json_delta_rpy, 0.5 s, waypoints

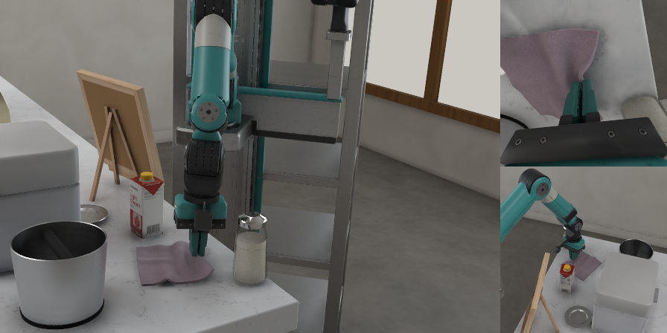R 692 -7 956, 3 -5 -100, -42 90 -6, 3. Camera 1817 311 1524, -93 -18 -32, -21 98 5

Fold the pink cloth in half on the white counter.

{"arm": {"position": {"x": 23.6, "y": -51.1, "z": 24.6}, "rotation": {"roll": 9.3, "pitch": 4.7, "yaw": 1.6}, "grip": 0.04}}
